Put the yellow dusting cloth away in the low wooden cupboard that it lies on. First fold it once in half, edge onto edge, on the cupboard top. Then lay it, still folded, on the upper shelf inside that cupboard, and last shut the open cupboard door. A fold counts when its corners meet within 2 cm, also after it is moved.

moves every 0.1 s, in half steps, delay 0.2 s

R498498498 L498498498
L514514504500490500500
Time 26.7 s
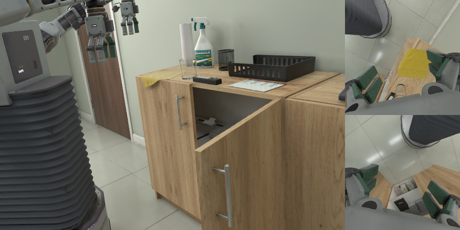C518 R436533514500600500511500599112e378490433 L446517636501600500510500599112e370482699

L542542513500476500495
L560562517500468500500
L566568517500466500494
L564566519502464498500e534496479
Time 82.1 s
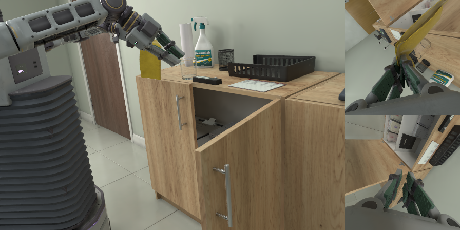C518 R499532475570571509557437552014e371510424 L467522602586536465483586547002e367508706

R538490403490512500500 L528528411500494498500
R538490407490512500500 L534530413498492498500e606486426
R538488409490512500500 L536532415498492498500e600492416
R538488405490512500500 L538534415500492496500e594500408
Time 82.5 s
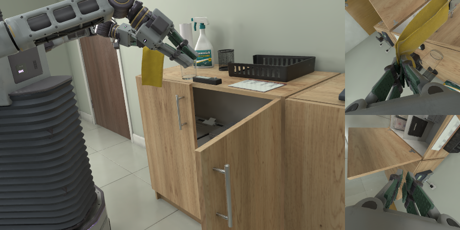C518 R507531455570572499562441551011e373510425 L471527584587535467483587547002e384504697

R538490405490512500503 L540538415500490498500e586504406
R538490405490512500497 L540538421500490498500e576512402
R536490409490512500500 L540536429500492498500e560518413
R534488417490512500494 L537534441498492498500e548520421
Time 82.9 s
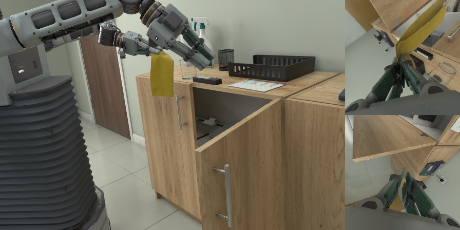C518 R516530435569572488567445550011e378508429 L480535565590534472481587545002e404503678

R527490435492510500500 L531530459498494498500
R523488448492508500500 L527522473500496498500
R517492454494506500500 L524522481500496498500
R517492460494506500500 L526522481500494498500
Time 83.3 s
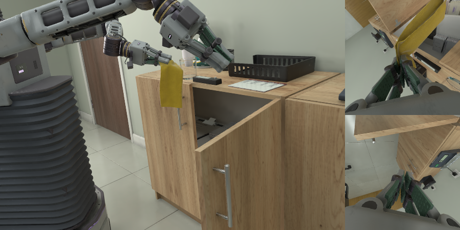C518 R524529416567572479571448548005e386506437 L489543551592532477480588543002e414506662

R509494476 L535534473500492498500
Re514498522 L547546467500492498500e521556438
L551552463500490498500e515582438
L551552465500490496500e509592434
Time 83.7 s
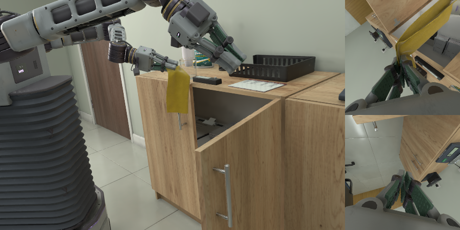C518 R528528407565571474573450547005e393504446 L497550545593531482479588542002e420514649

L551552465498490496500e502598430
R496496504 L549550469498490496500e493596432
L528532483e493562454
L508510496e496524482
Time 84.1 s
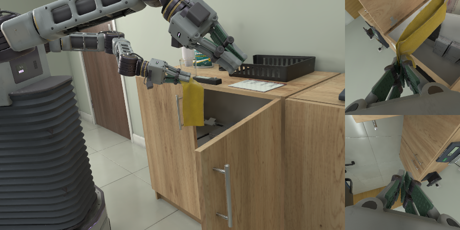C518 R528528407565571474573450547005e393504446 L508562537595530490477589540002e420534635

L500494504e498506498
R494494506
hold
hold
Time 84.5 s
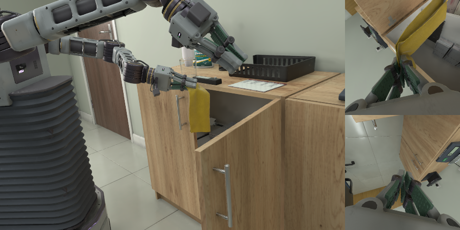C518 R528528407565571474573450547005e393504446 L511565535595529491477589540002e420536634

hold
R494496506
R492496510 L500498506
R492496508
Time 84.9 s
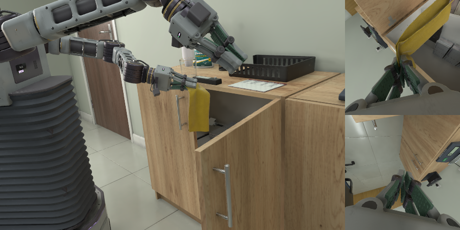C518 R528528407565571474573450547005e393504446 L511565535595529491477589540002e420537634

hold
L498496502
hold
hold
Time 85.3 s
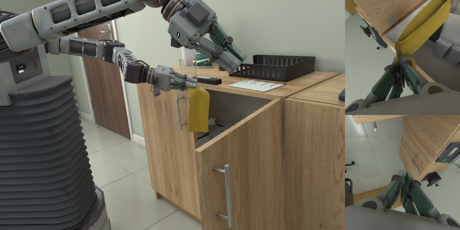C518 R528528408565571474573450547005e392504445 L511565535595529491477589540002e420537634

hold
hold
hold
hold
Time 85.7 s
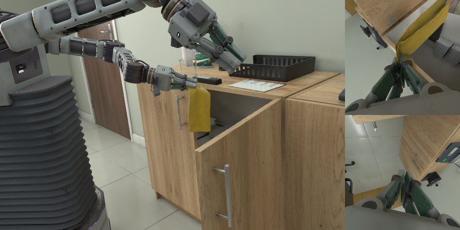C518 R528528408565571474573450547005e392504445 L511565535595529491477589540002e420537634

hold
hold
hold
R496500504 L498500502
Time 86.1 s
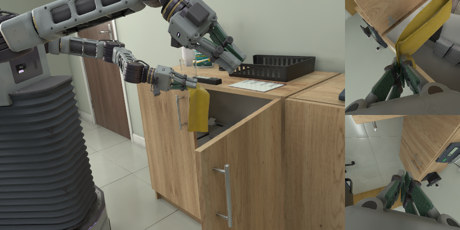C518 R528528408565571474573450547005e392504445 L511565535595529491477589540002e420537634

R496510504e508516512 L498510502e500514494
R494522504e508530510 L498524502e500528494
R494536502e508540510 L498538502e500540494
R496546504e508544508 L498546502500500500500e500546494
